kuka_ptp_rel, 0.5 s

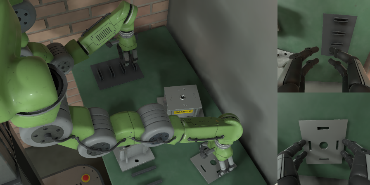R joints 6 37 27 5 157 81 53, 618 -253 18, 0 0 -100, -13 99 0, 96, tips 19 -55 147, 18 57 146, -18 57 146, -18 -57 147. L joints 10 -14 53 73 122 146 22, 463 268 146, 0 0 -100, -1 100 0, 26, tips 18 21 146, 18 -21 147, -18 -21 147, -18 21 146. Torso joints 805. Base. Camera 109 -658 1223, 24 55 -80, 92 -40 1

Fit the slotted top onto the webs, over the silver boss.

R: PTP_REL {A1 -0.03, A2 -8.83, A3 9.65, A4 7.61, A5 -4.06, A6 10.53, A7 -4.00}
R: GRIP(80.9)
R: SET_ring({ring_x 0.0, ring_y -0.1, ring_z -0.9})
L: PTP_REL {A1 0.19, A2 -0.45, A3 -0.50, A4 0.81, A5 0.56, A6 -0.62, A7 0.32}
SET_torso({t1 3.7})
